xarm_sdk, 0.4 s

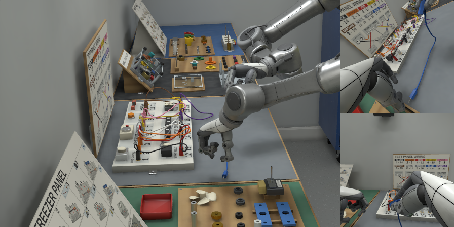R 532 149 181, 44 57 -69, 89 -21 40, 0, tips 17 40 135, 17 61 137, 7 49 68, -12 47 60. L 589 328 60, -2 -3 -100, -76 65 0, 12, tips 16 -30 122, 18 -71 124, 7 -47 80, -11 -44 71. Base. Camera 664 1783 734, 3 -94 -34, -100 -2 -5
right.set_servo_cartesian([531.8, 149.3, 181.0, 150.1, -36.9, 95.7])
right.set_gripper_position(0)
right.move_thumb(16.7, 39.8, 134.7)
right.move_index(17.0, 60.9, 137.0)
right.move_middle(6.8, 48.8, 67.6)
right.move_ring(-11.5, 46.9, 60.1)
left.set_servo_cartesian([589.0, 327.5, 60.5, -179.9, -2.3, -130.6])
left.set_gripper_position(102)
left.move_thumb(16.4, -30.3, 121.7)
left.move_index(17.7, -71.0, 123.5)
left.move_middle(6.8, -47.1, 79.7)
left.move_ring(-11.0, -43.8, 70.8)
base.move(0.0, 0.0, 0.0)

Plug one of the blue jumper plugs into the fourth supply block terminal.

right.set_servo_cartesian([531.9, 149.4, 181.0, 150.1, -36.9, 95.6])
right.move_thumb(22.0, 78.5, 115.3)
right.move_index(26.3, 18.4, 113.6)
right.move_middle(6.8, 48.4, 68.2)
right.move_ring(-11.6, 47.0, 60.1)
left.set_servo_cartesian([589.4, 330.4, 49.5, -179.8, 0.0, -130.7])
left.move_thumb(16.1, -30.3, 121.6)
left.move_index(17.7, -70.6, 123.5)
left.move_middle(6.8, -47.2, 79.9)
left.move_ring(-10.3, -44.1, 70.3)
